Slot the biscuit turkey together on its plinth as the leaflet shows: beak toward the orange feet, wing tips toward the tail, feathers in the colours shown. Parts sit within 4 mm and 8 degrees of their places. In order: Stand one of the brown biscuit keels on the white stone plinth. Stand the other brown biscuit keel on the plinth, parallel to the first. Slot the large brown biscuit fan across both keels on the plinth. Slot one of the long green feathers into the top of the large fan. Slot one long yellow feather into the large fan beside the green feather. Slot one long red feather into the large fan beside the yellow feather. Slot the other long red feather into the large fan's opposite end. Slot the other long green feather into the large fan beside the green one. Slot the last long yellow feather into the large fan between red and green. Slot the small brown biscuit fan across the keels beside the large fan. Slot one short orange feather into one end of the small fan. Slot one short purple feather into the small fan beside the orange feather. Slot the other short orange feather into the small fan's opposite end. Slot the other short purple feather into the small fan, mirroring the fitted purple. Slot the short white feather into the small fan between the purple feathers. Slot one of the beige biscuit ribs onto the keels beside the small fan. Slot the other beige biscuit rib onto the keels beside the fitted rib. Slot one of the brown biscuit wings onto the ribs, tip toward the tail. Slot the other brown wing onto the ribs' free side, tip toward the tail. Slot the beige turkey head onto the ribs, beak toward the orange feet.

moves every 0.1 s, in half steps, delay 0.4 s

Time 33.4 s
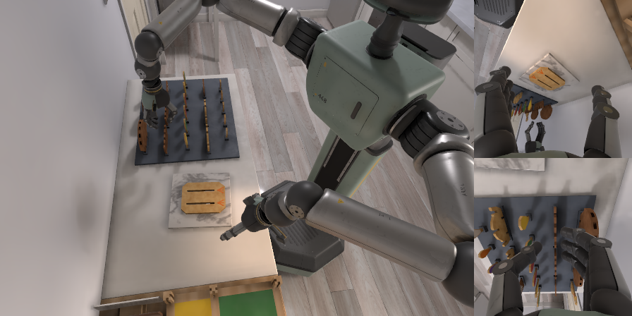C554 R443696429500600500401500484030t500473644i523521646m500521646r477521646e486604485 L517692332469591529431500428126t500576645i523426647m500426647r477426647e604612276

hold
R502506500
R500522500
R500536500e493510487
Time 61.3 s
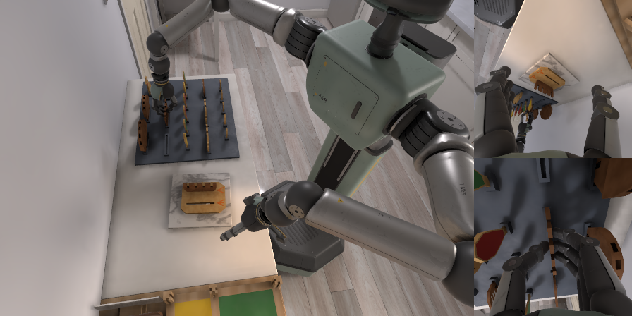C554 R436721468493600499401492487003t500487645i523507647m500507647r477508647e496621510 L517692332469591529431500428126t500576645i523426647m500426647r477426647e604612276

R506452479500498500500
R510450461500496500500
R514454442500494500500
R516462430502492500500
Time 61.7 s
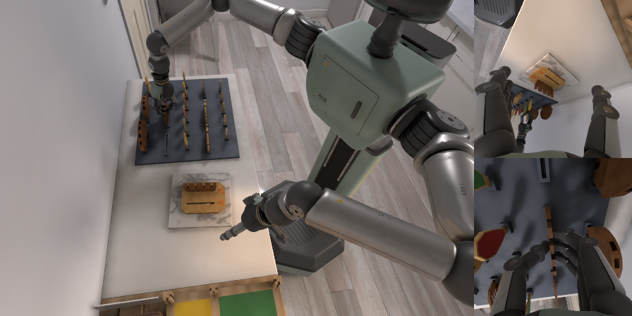C554 R436720468493600499401493487001t500488645i523506647m500506647r477507646e497621510 L517692332469591529431500428126t500576645i523426647m500426647r477426647e604612276

R518464426500492500500
R518466426500492498500
R522470427500486498500
R527476431502480500500
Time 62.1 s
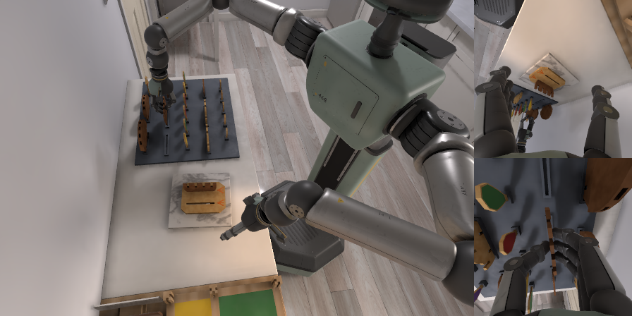C554 R438710460492600499402492485001t500488645i523506647m500506647r477507646e496618508 L517692332469591529431500428126t500576645i523426647m500426647r477426647e604612276

R533484432502474500500
R537490436500470498500e483482458
R537494436500470498500
R535494436502470498500
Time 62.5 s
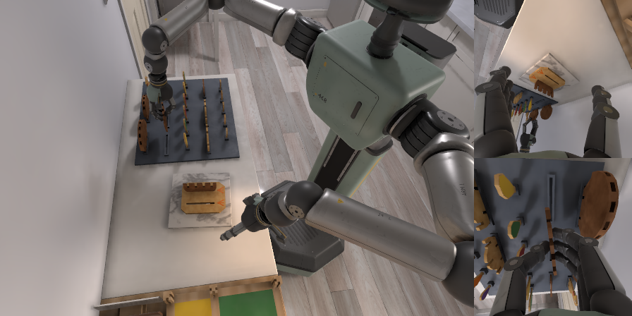C554 R441703444493600499403493477001t500488645i523506647m500506647r477507646e491614500 L517692332469591529431500428126t500576645i523426647m500426647r477426647e604612276

R537496434502468498500m500490496
R537494432502468498500
R537494432500468498500e486486443
R537494434500468498500
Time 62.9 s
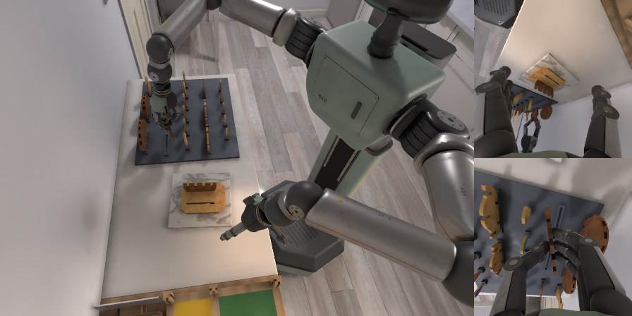C554 R448701429494600498410494457001t500488645i523506647m500506647r477507646e487611492 L517692332469591529431500428126t500576645i523426647m500426647r477426647e604612276

R539492433502468498500e491480437
R539492431502468498500e494470430
R537492432500468500500
R535492434500468500500
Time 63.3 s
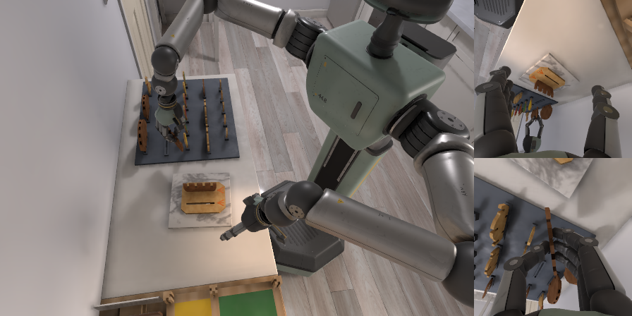C554 R455701414496600498423496437001t500488645i523506647m500506647r477507646e484608481 L517692332469591529431500428126t500576645i523426647m500426647r477426647e604612276

R537496436502468498500e500488430
R537494434502468498500
R537494436502468498500
R536496440500470498500t500514494m500489495r500495498
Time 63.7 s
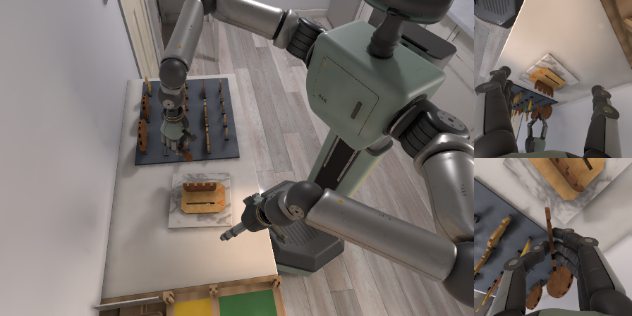C554 R463699399498600499440498420001t500488645i523506647m500506647r477507646e483603468 L517692332469591529431500428126t500576645i523426647m500426647r477426647e604612276

R532500444498470500500
R531500448496468500500
R529502451494468501500e508496459
R529504453494470501500
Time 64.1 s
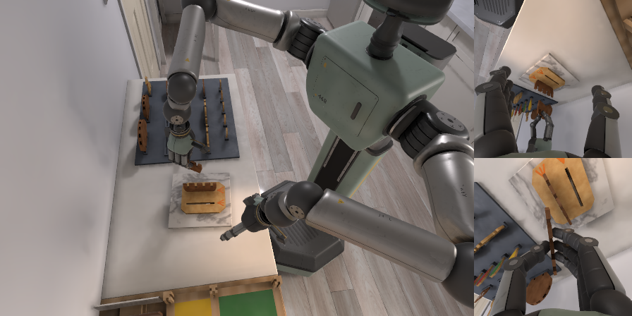C554 R470698385499600500461500408001t500488645i523506647m500506647r477507646e483601454 L517692331469591529431500428126t500576645i523426647m500426647r477426647e604612276

R527506455494470501500e502512466
R524512459494470501500
R517532472494480501500
R511552487496490500500
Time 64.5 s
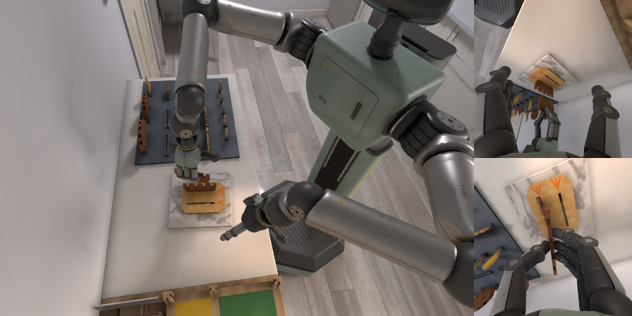C554 R477699373500600498484498401001t500488645i523506647m500506647r477507646e484600444 L518692331469591529431500428126t500576645i523426647m500426647r477426647e604612276

R506556499
R504552504
R502540504
R502528504
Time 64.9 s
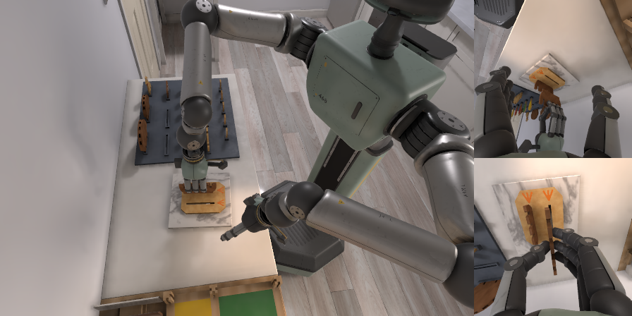C554 R481703363500600494504494400001t500488645i523506647m500506647r477507646e484603437 L518692331469590529431500428126t500576645i523426647m500426647r477426647e604612276

R502514504
hold
hold
Rm500488494
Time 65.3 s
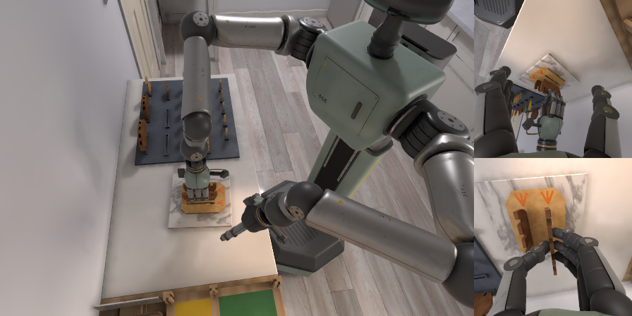C554 R482714363500600493506493400001t500488645i523506647m500506647r477507646e483610435 L518692331469591529431500428126t500576645i523426647m500426647r477426647e604612276

hold
hold
hold
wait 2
R500500500
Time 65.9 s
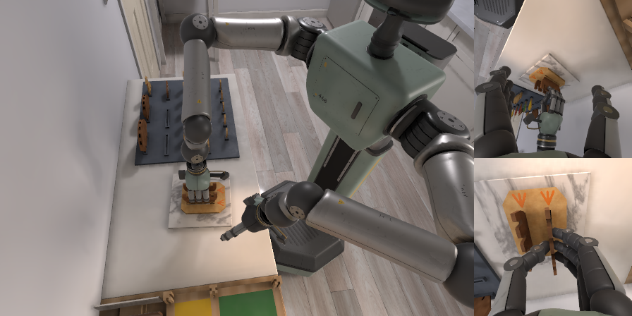C554 R482716363500600493506493400000t500488645i523506647m500506646r477507646e483612435 L518692331469590529431500428126t500576645i523426647m500426647r477426647e604612276

R498504498498502500500
R498506498
R498504500496502500500
hold
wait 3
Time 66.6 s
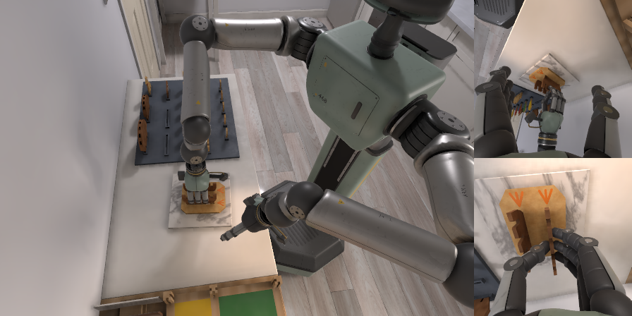C554 R482717363500600492505492400000t500488645i523506647m500506646r477507646e483612435 L518692331469590529431500428126t500576645i523426647m500426647r477426647e604612276

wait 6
R502500500500502498500
Rm500487493r500496498
R504502502
hold
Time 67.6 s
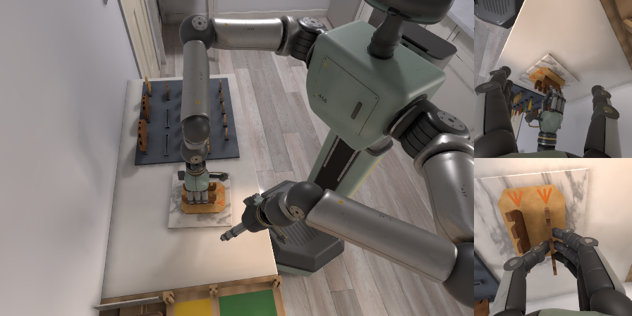C554 R481718363500600491504491400000t500488645i523506647m500506646r477507646e482613436 L518692331469590529431500428126t500576645i523426647m500426647r477426647e604612276

hold
R500500502
R500502502
hold
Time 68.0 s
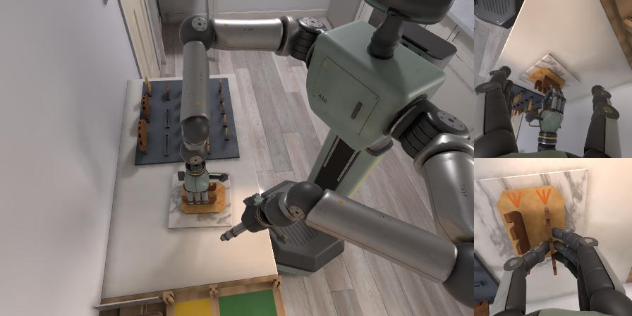C554 R482718362501600491503491400000t500488645i523506647m500506646r477507646e482613436 L518692331469590529431500428126t500576645i523426647m500426647r477426647e604612276

R500504502
R500508502
R500498502
hold
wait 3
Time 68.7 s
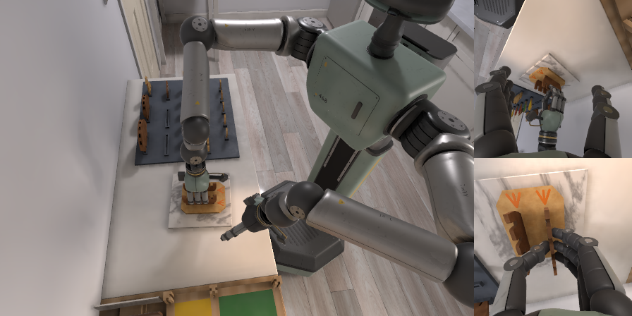C554 R482718362500600491503491400000t500488645i523506646m500506646r477507646e482614436 L518692331469590529431500428126t500576645i523426647m500426647r477426647e604612276

hold
hold
R502500504
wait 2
R502498504500502500500i500495498r500496499
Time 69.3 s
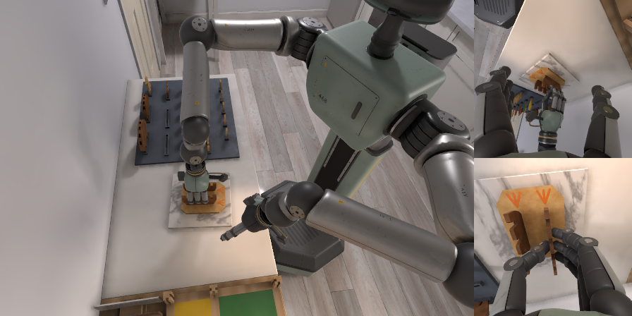C554 R482718362501600491503491400000t500488645i523506646m500506646r477508646e482613436 L518692331469590529431500428126t500576645i523426647m500426647r477426647e604612276

hold
R500500502
R500500502
hold
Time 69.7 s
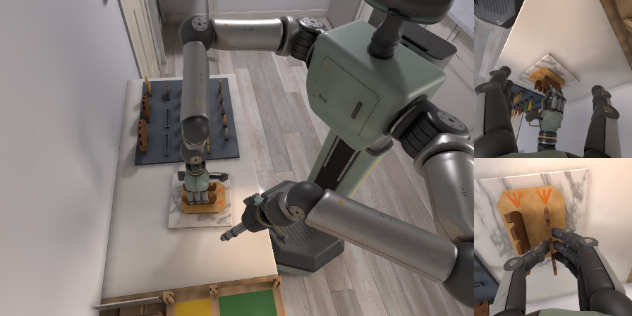C554 R482718363501600491503491400000t500488645i523506646m500506646r477508646e482613436 L518692331469590529431500428126t500576645i523426647m500426647r477426647e604612276

hold
R500500504
hold
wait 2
R500498502
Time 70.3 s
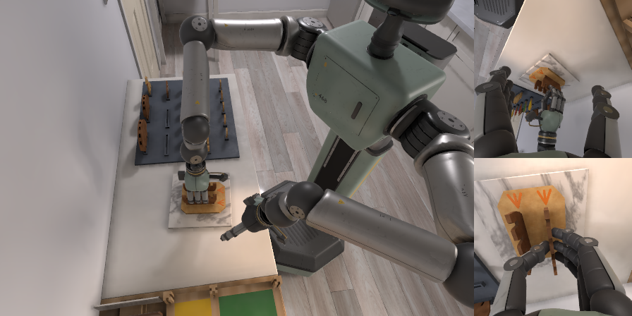C554 R482718363500600491502491400000t500488645i523506646m500506646r477508646e482614436 L518692331469590529431500428126t500576645i523426647m500426647r477426647e604612276

hold
hold
hold
R502500502
hold
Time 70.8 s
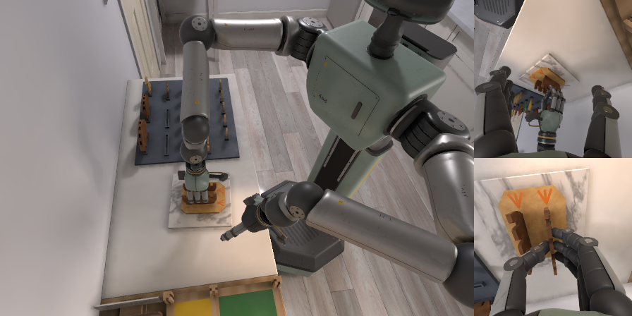C554 R482718363500600491502491400000t500488645i523506646m500506646r477508646e482614437 L518692331469590529431500428126t500576645i523426647m500426647r477426647e604612276

hold
hold
R502498500
R502500500
hold
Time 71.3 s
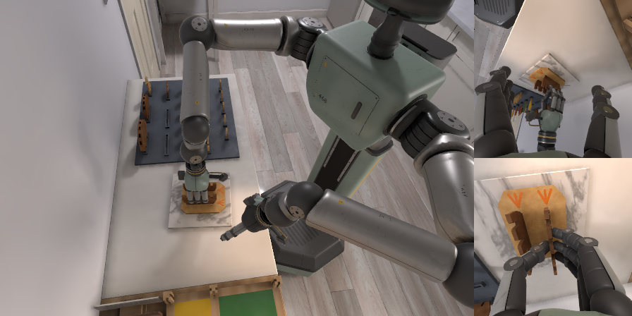C554 R482719363501600491502491400000t500488645i523506646m500506646r477508646e482614437 L518692331469590529431500428126t500576645i523426647m500426647r477426647e604612276

R502502502
hold
R500502502
R500504502
R502506502
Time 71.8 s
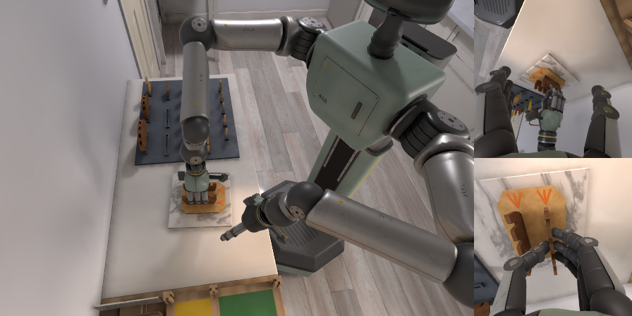C554 R482719363500600491502491400000t500488645i523506646m500506646r477508646e482614436 L518692331469590529431500428126t500576645i523426647m500426647r477426647e604612276

R502504502
R502504502
R502504502
R500504502
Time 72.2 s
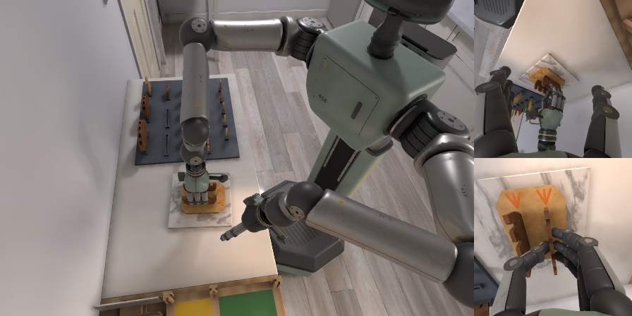C554 R482720363501600491502491400000t500488645i523506647m500506646r477508646e482614436 L518692331469590529431500428126t500576645i523426647m500426647r477426647e604612276

hold
R500498502
hold
hold
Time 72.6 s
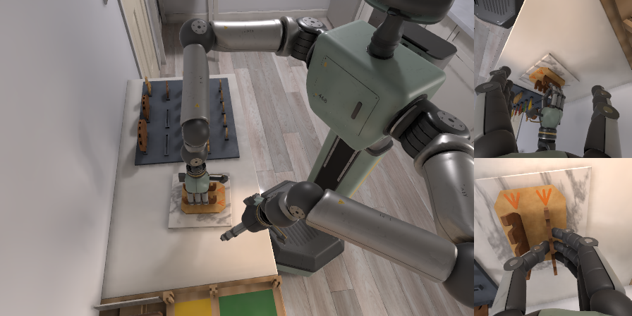C554 R482721363500600491502491400000t500488645i523506647m500506646r477508646e482615436 L518692331469590529431500428126t500576645i523426647m500426647r477426647e604612276

hold
hold
hold
Rt500510496i500496499m500490495
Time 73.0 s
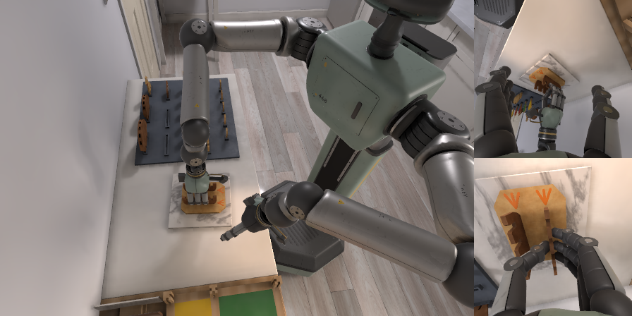C554 R482721363501600491502491400000t500488645i523506647m500506646r477508646e482615436 L518692331469590529431500428126t500576645i523426647m500426647r477426647e604612276

R502500502t500503499i500499500m500496499r500499500
Rt500499500i500501500m500501500r500501500
hold
Rt500499500r500501500
Ri500501500m500501500r500501500
Rt500497500i500503500m500503500r500503500
Rt500493500i500509500m500510500r500508500
Rt500490500i500512500m500511500r500510500
Rt500494500
Rt500498500
hold
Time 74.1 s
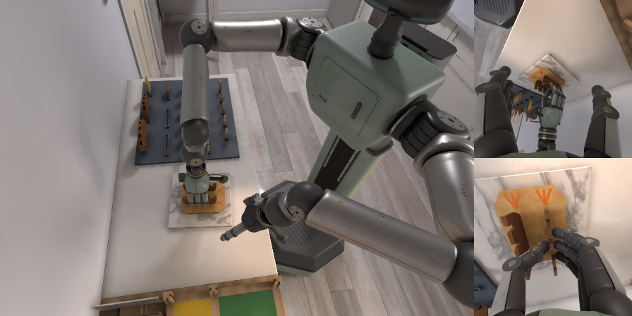C554 R482721363501600491502491400006t500485645i523508647m500509646r477510647e482615436 L518692331469590529431500428126t500576645i523426647m500426647r477426647e604612276

hold
hold
R500480502
R500462502
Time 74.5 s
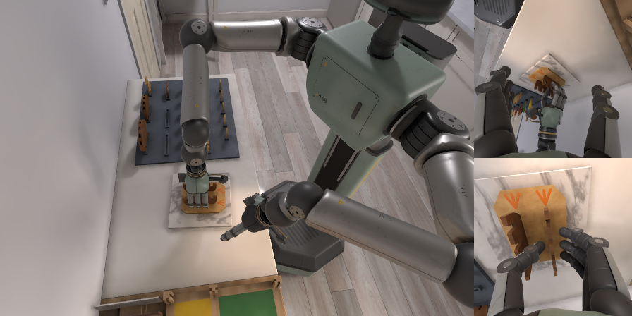C554 R482721363501600491502491400024t500478645i523519647m500519646r477519647e482615436 L518692331469590529431500428126t500576645i523426647m500426647r477426647e604612276

R499446506500498500500
R495440513500496500500
R484448522500486500500
R473468531502474502500
R466478538504468502500
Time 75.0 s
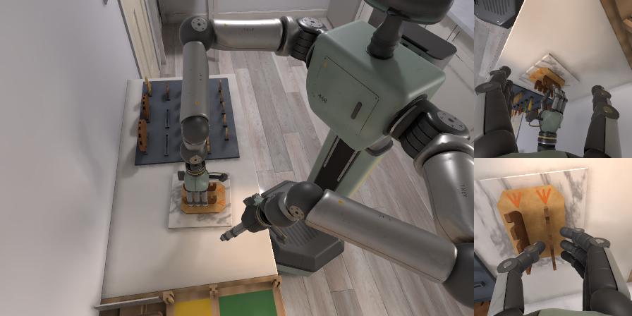C554 R481717363500600491502491400024t500478645i523520647m500520647r477520647e482613437 L518692331469590529431500428126t500576645i523426647m500426647r477426647e604612276

R466480538502470502500e502476522
R466480540502470502500
R466480540502468502500
R464482540502468502500
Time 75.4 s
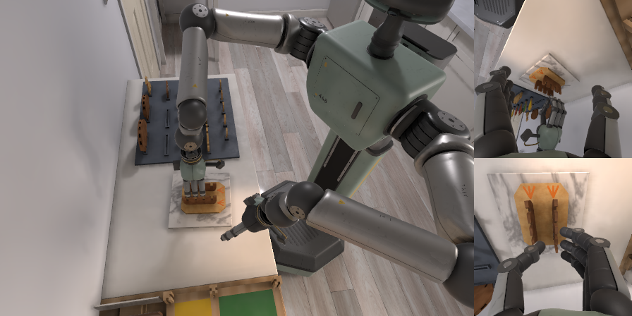C554 R478707367501600492513492401024t500478645i523520647m500520647r477520647e482607442 L518692331469590529431500428126t500576645i523426647m500426647r477426647e604612276

R464484542504470502500
R464484542504470502500
R466484540502468502500
R468484540502468504500
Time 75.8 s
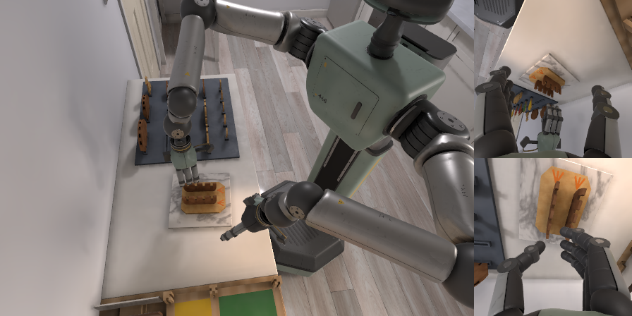C554 R470703375501600494536494407024t500478645i523520647m500520647r477520647e483602448 L518692331469590529431500428126t500576645i523426647m500426647r477426647e604612276

R468484540502470504500
R466482538502470502500e500500514
R464484540504468502500
R464484540504468502500
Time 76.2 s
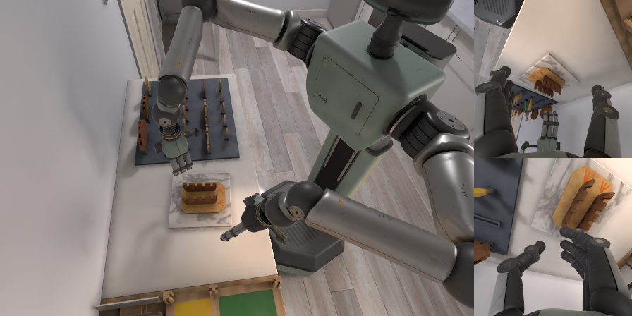C554 R462700384502600496557496418024t500478645i523520647m500520647r477520647e483599453 L518692331469590529431500428126t500576645i523426647m500426647r477426647e604612276

R464484542502470502500
R463488546502470502500
R459494551500468500500
R457498551500468500500e496514519
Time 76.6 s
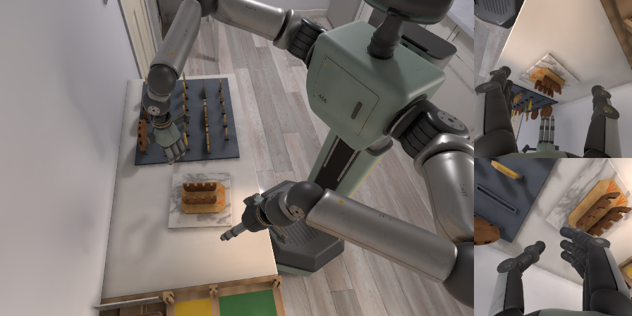C554 R455696393501600498575498434024t500478645i523520647m500520647r477520647e484598458 L518692332469591529431500428126t500576645i523426647m500426647r477426647e604612276

R457498551500468500500
R457498551500470498500
R455494551500468498500e497510506
R455496551500468500500
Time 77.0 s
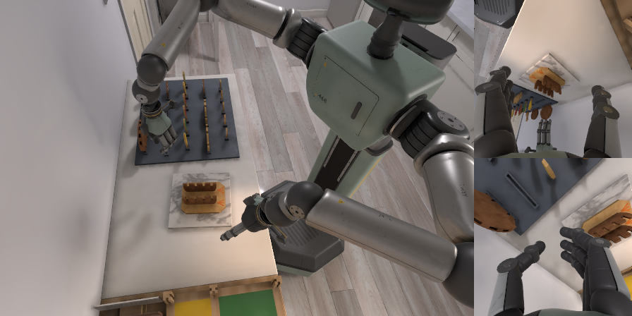C554 R446694402500600499588499453024t500478645i523520647m500520647r477520647e484596462 L518692332469590529431500428126t500576645i523426647m500426647r477426647e604612276

R455498551500470500500
R455498551500468500500
R457496551500468500500e495514492
R463494544500474500500
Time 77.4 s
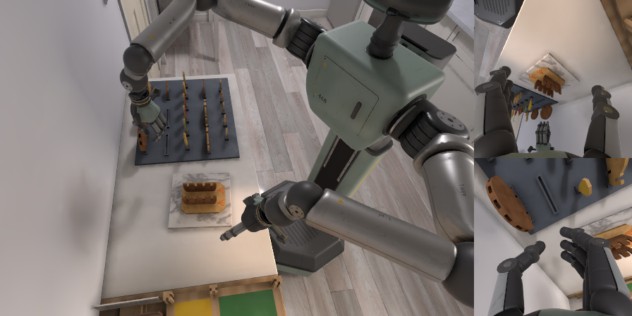C554 R436694414502600499597498475024t500478645i523520647m500520647r477520647e484599467 L517692332469591529431500428126t500576645i523426647m500426647r477426647e604612276

R470496538500478500500
R479496528502482500500
R486498520502488500500
R493498509
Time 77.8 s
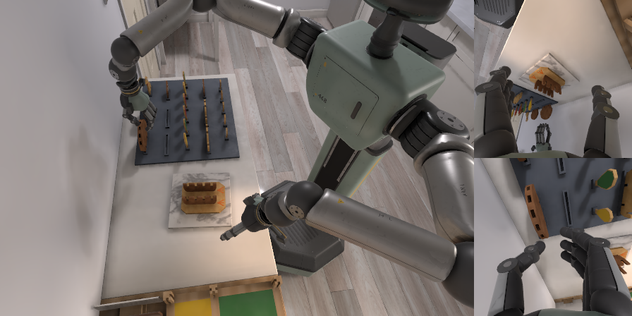C554 R426694425503600499600497499024t500478645i523520647m500520647r477520647e483600467 L517692332469591529431500428126t500576645i523426647m500426647r477426647e604612276

hold
hold
hold
hold
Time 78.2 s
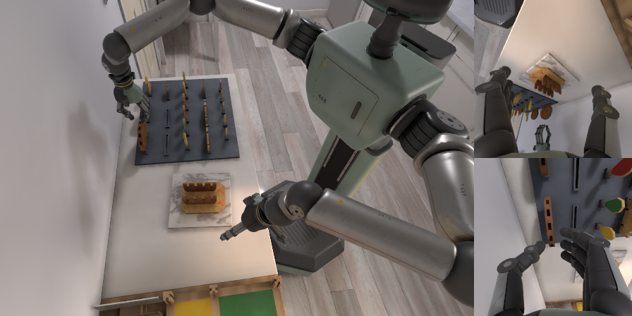C554 R421693431504600500599496512024t500478645i523520647m500520647r477520647e483601465 L517692332469591529431500428126t500576645i523426647m500426647r477426647e604612276

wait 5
R504504502t500499500i500501500m500501500r500501500
R504512502t500496500i500504500m500505500r500505500
R504522502t500494500i500506500m500506500r500506500e492522499
R504530502
R504538502e492536499
